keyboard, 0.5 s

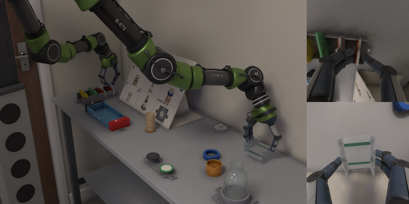R 362 673 1172, 0 100 0, -66 0 75, 73, tips 0 -45 145, 12 46 147, -12 45 146. L -245 668 1826, -5 100 -3, 82 6 56, 21, tips 0 20 146, 12 -18 147, -12 -18 147. Base. Camera 1532, -1 39 92, 100 3 0

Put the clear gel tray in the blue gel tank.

R> a80 r31 w25 e1 x15 index 0 -1 0 middle 0 -1 0 L> d1 r1
